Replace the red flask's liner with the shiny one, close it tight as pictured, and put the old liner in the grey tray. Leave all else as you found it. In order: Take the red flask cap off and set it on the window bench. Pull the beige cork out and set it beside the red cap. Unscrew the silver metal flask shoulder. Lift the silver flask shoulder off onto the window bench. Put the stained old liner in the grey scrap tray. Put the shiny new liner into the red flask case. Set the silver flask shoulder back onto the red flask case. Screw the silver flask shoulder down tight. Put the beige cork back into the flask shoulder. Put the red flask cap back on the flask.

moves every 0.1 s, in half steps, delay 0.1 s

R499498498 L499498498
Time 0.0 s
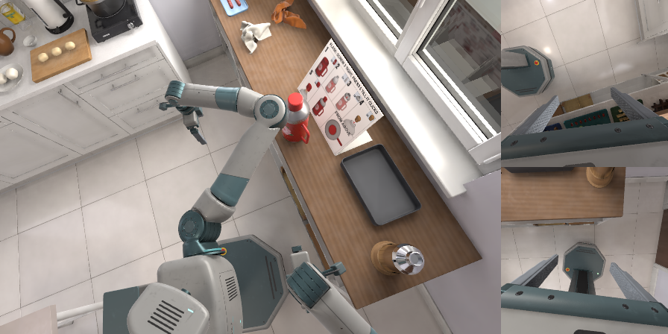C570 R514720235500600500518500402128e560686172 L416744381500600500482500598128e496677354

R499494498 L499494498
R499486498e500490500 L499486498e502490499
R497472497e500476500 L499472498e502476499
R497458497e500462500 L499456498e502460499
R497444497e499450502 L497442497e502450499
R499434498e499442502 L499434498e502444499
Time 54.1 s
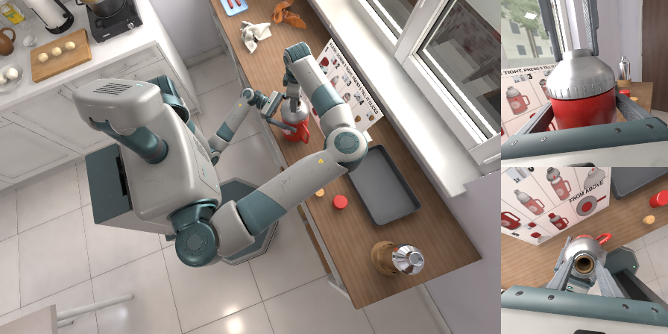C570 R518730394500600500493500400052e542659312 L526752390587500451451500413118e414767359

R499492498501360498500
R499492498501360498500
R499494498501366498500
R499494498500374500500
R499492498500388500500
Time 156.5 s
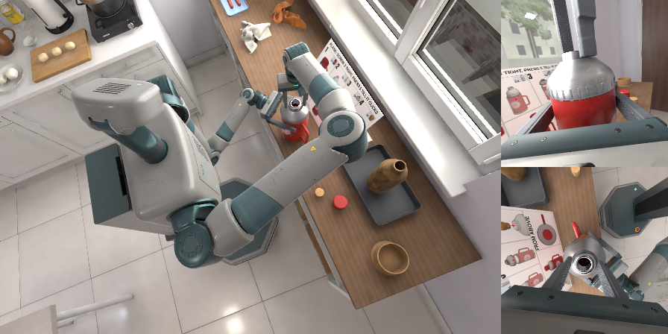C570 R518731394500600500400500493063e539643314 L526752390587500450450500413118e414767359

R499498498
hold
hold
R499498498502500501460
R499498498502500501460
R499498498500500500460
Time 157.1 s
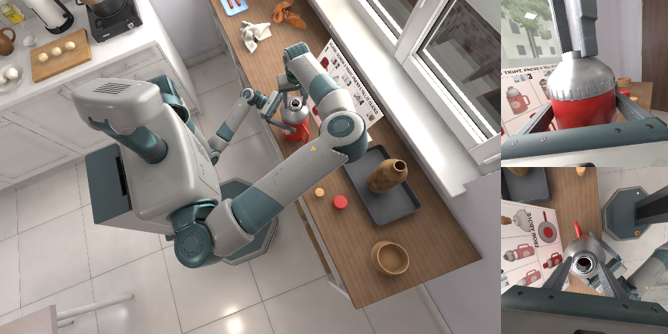C570 R518731394500600500400500491053e540643314 L526752390587500450450500413118e414767359

R499498498500500500490
R499498498500500500490
R499498498500500500490
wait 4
R499498496500512500500
R499498496500524500500
R499498496500540500500
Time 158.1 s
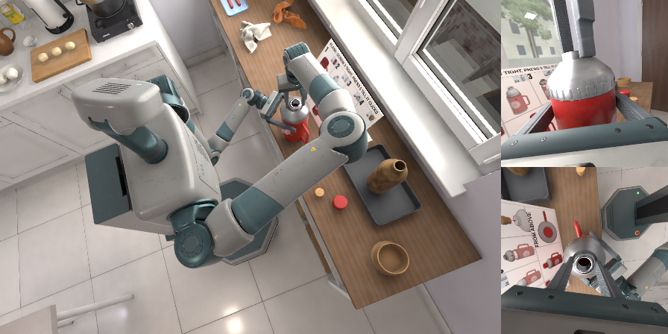C570 R518731394500600500400500494053e539643314 L526752390587500450450500413118e414767359

R499498498500550500500
R499498496500558500500
R497498495500560500500
R497498495500556500500
R497500495500552500500
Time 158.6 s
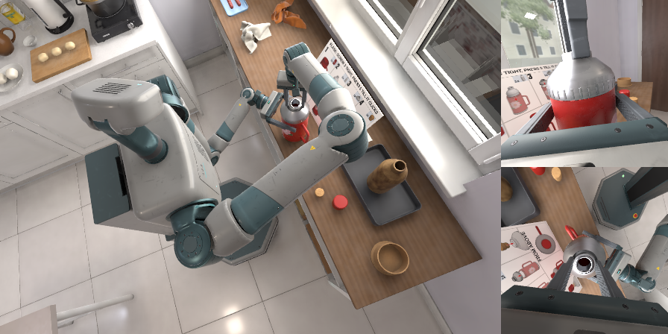C570 R518731394500600500405500530053e539641314 L526752390587500450450500413118e414767359

R497500495500546500500
R497500495500540500500
R499500496500534500500e495490503
R499498496500528500500
R499498496500526500500
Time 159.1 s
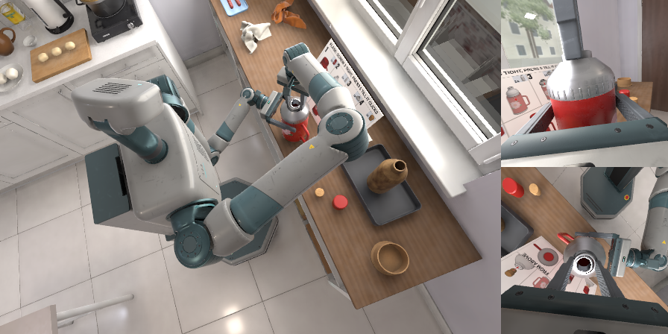C570 R518731394500600500418500558053e538639315 L526752390587500450450500413118e414767359

R499498498500524500500
R499498498500524500500
R499498498500524500500
R499498498500524500500
R499498498500524500500
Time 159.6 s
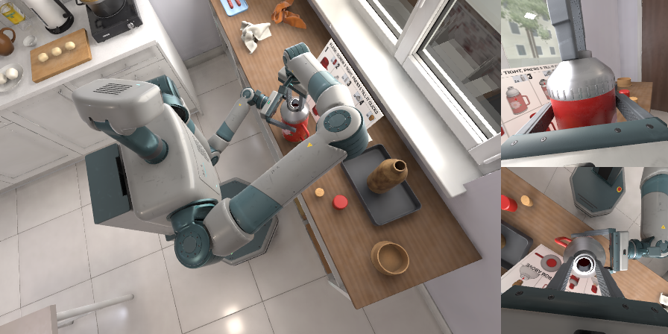C570 R518731394500600500430500571053e538638315 L526752390587500450450500413118e414767359

R499498498500524500500
R501498498500526500500
R501498498500526500500
R501498498500526500500
R501498498500520500500
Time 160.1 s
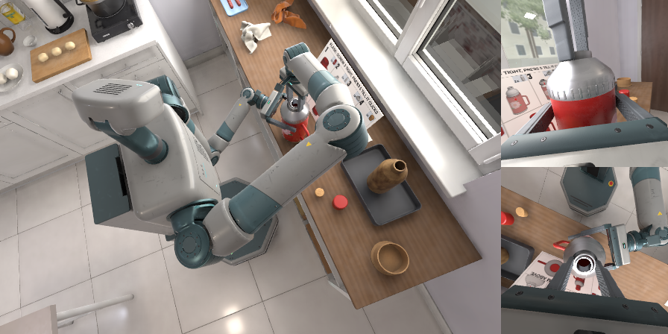C570 R518731394500600500443500582053e537637315 L526752390587500450450500413118e414767359

R501498498500516500500
R501498498501512498500
R499498498501510498500
R499498498501510498500
R497498497500510500500
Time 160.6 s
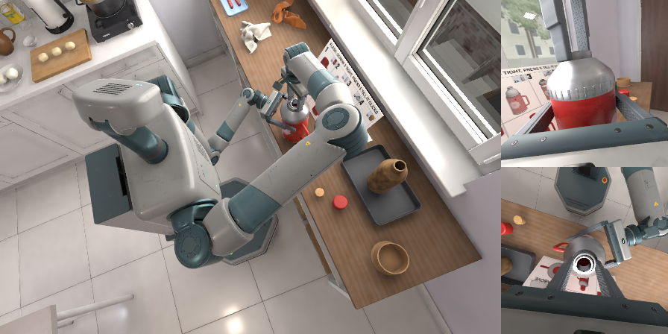C570 R519731394500600500451500587053e537637315 L526752390586500450450500414118e414767359

R497498497500510500500
R497498497500510500500
R497498497500510500500
R497498497500510500500
R497498497502508501500
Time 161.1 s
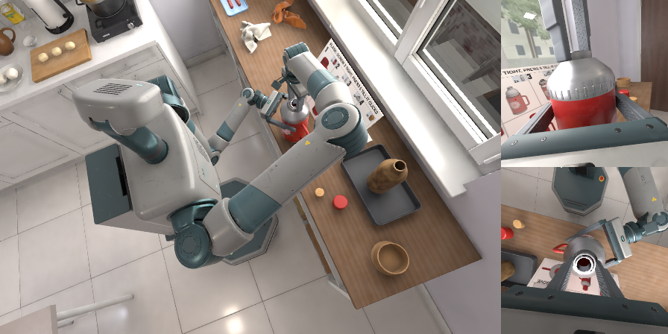C570 R518731394500600500456500590053e537636316 L526752390586500450450500414118e414767359

R499498498502510501500
R497498497502514501500
R497498497500520500500
R497498497500522500500
R497498497500524500500
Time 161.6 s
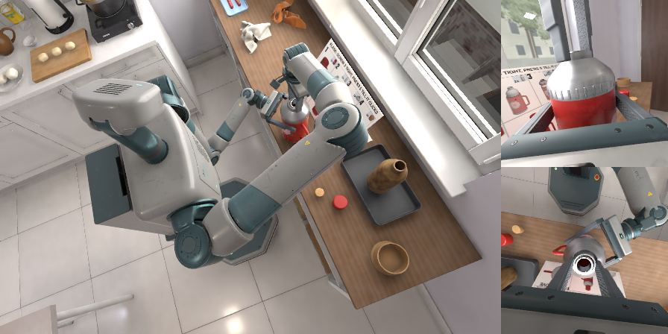C570 R518731394500600500465500594052e537636316 L526752390587500450450500413118e414767359

R499498498500526500500
R499498498500526500500
R499498498500522500500
R499498498500516500500
R499498498500512500500
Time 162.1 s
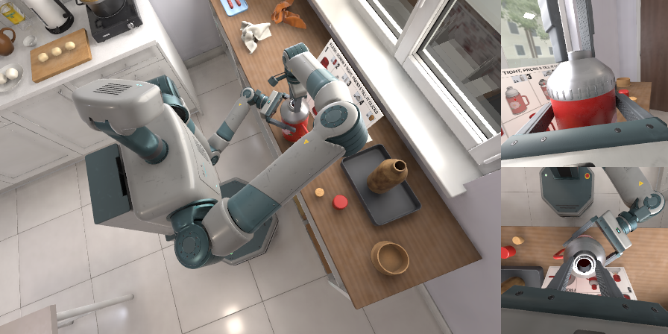C570 R518731394500600500479500598052e536635316 L526752390586500450450500414118e414767359

R499498498500510500500
R499498498500500500500 L499498498500500500500
hold
hold
hold
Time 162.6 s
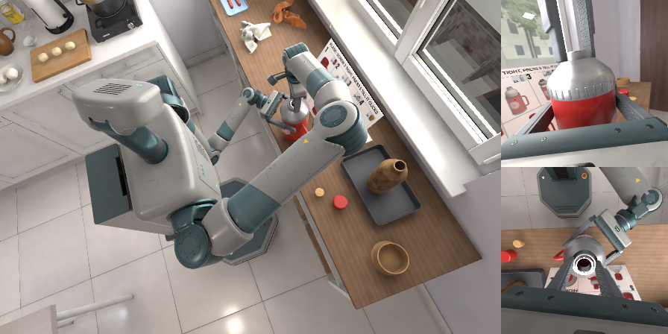C570 R518731394500600500482500598052e536635316 L526752390586500450450500414118e414767359

hold
R499498498500500500500
R497498497500502500500
R497498497500506500500
R497498497500508500500
R499498498500508500500
R499498498500510500500
hold
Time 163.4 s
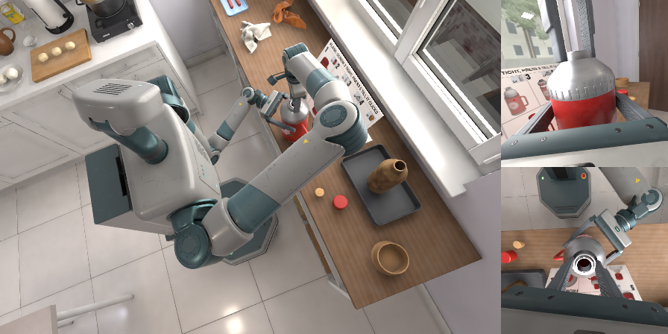C570 R518731394500600500484500599052e536635316 L526752389585500448448500415118e414768360

hold
hold
hold
hold
R501498498500500500516
R501498498500498500500
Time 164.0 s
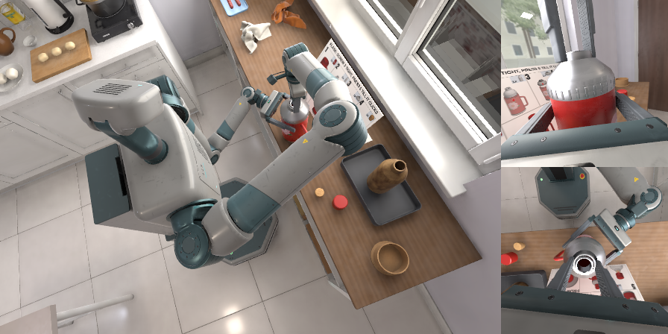C570 R518731394500600500486500599056e536635316 L526752389585500448448500415118e414767360

hold
hold
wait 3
R497474495502492501494
R497452495502484501500
R498444493502472501500
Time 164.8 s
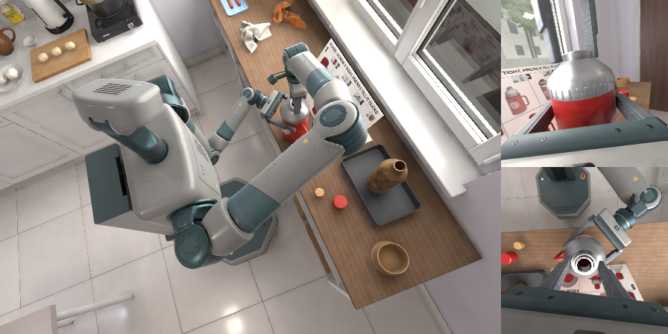C570 R518729394500600500483500598062e536633315 L526752390586500449449500414118e414767360

R500452492500462500500
R503466482500456500500
R510474474500454500500
R515482463500454500500
R517488457501454498500
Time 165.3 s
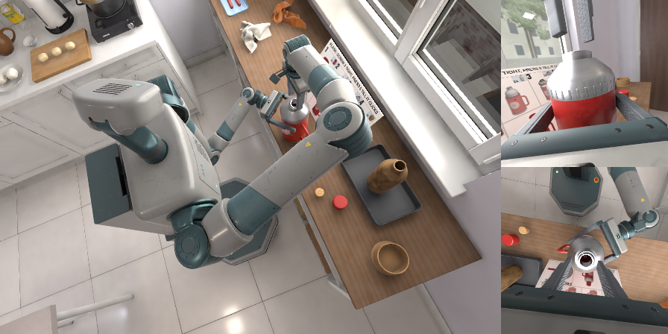C570 R519721391500600501456499590062e539631310 L526752390586500449449500414118e414767360

R516492453501454498500
R515496448500454500500
R516498444498456499500
R517502440498456499500
R521506435500454500500
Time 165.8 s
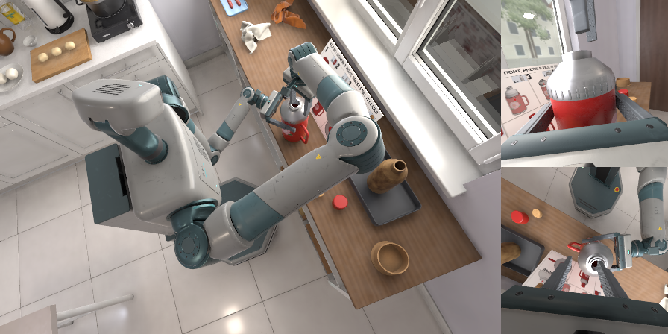C570 R523720382500600501430500571062e544631301 L526752390586500449449500414118e414767360

R521510429500454500500
R523514421500454500500
R522516417498454499500
R523518415498454499500
R521520414500454500500e526514424
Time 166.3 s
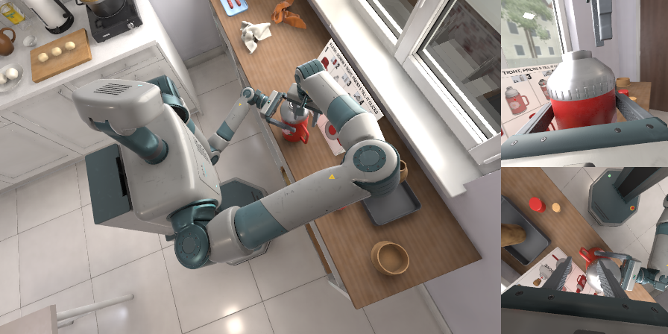C570 R528723367501600501410500544062e550633286 L526752390586500449449500414118e414767360

R520522418500456500500
R517524422500456500500
R519528422498454499500
R519532422498454501500
R522538419498454501500
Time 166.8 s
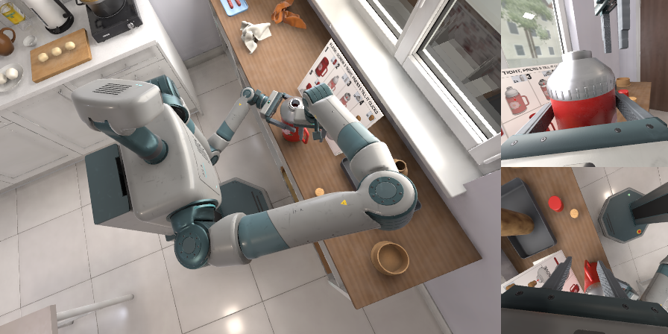C570 R532728351501600501401501512062e555637271 L526752390586500449449500414118e414767360

R522542417500454500500
R524552417500454500500e510532422
R520560416500454500500
R520564418498456499500
R521566421500456500500
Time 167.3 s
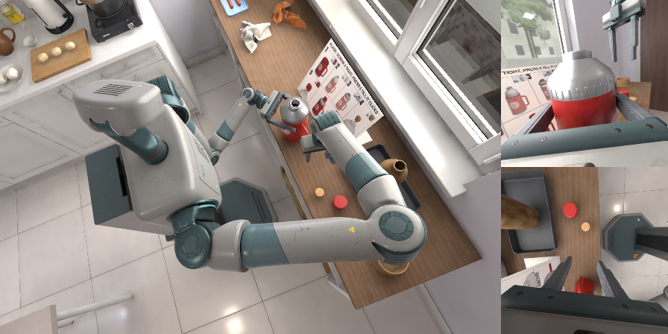C570 R537739334500600501402500479062e557644254 L526752390586500449449500414118e414768360

R519570426500456500500
R517576434500454500500
R511576447500454500500e500544463
R508578459499454498500 Le502494501
R503578468499454498500
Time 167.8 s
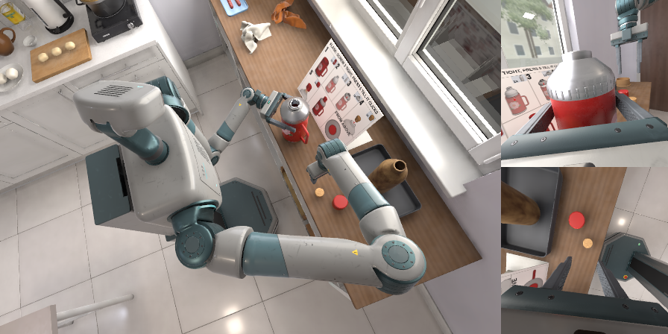C570 R541754320500600501414500449062e557653243 L526752389586500449449500414118e414768360

R501578475501454498500
R500582479500454500500
R501584482500456500500
R502582486500458500500
R501578488501462498500
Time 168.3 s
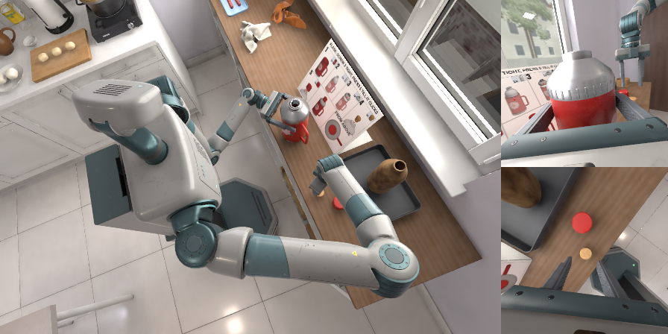C570 R541771315500600500435500424062e558663243 L526752389586500449449500414118e414767360

R500562494501468498500
R497546495500478500500
R498524499500486500500
hold
R498502501
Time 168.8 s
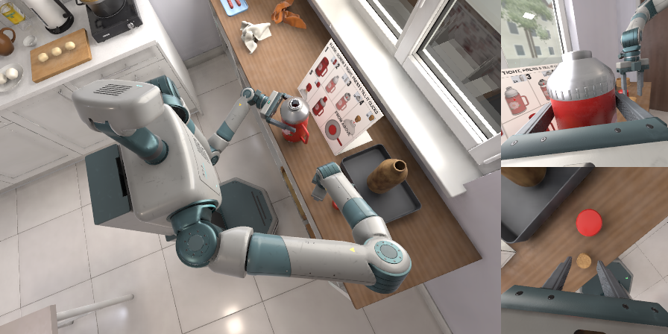C570 R541782314500600500451500413062e557669244 L526752389586500449449500414118e414767360

hold
hold
R498498499
hold
R498498501
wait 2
R498504499500500500490
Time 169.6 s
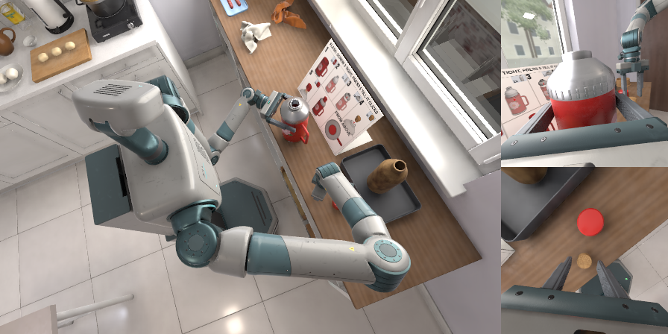C570 R541782315500600500451500413062e557669245 L526752389586500449449500414118e414767360

R498510499
R498518501e500510508
R498522501
R499522502
R500518500
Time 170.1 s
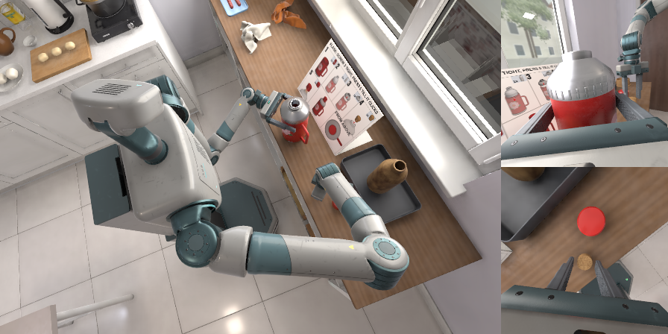C570 R541786315500600500451500413052e557671246 L526752389586500449449500414118e414767359

R500510500
hold
hold
hold
R498498499501500498460
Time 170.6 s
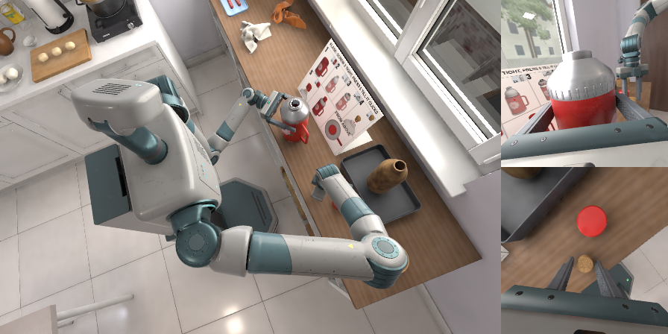C570 R541788315500600500451500413052e557672246 L526752389586500449449500414118e414767359

R498498499500500500460
R498498499500500500462
hold
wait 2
R498476499
R498452499
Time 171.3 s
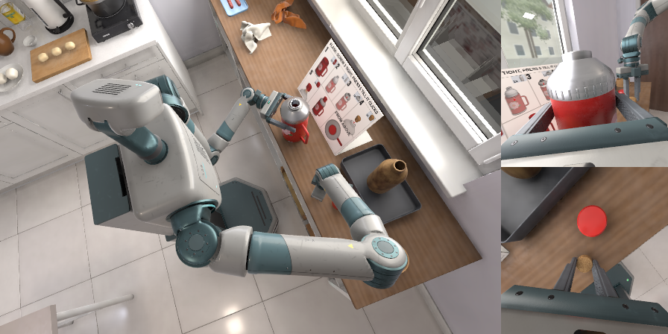C570 R541788315500600500451500413037e557672246 L526752389586500449449500414118e414767359

R498424499501502498500
R498406501498502499500e505434491
R492392506 Le504506501
R487386515
R486386527
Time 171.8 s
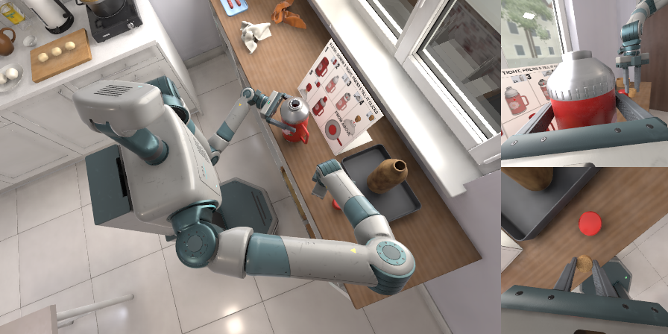C570 R541771315501600500450501413037e558659244 L526752389586500449449500414118e414768360

R487392536
R485396544
R481398551
R477404558e494438548
R477408566
